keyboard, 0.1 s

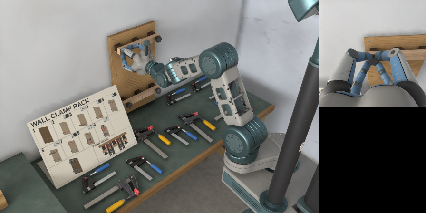R -141 701 1289, -66 0 75, 51 74 45, 24, tips 0 -18 156, 22 0 157, 0 25 158, -21 0 158. Base. Camera 1119, 0 61 79, 100 0 0

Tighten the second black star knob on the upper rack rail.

> i4 l4 z4 thumb 0 -2 0 index 2 0 0 middle 0 2 0 ring -2 0 0
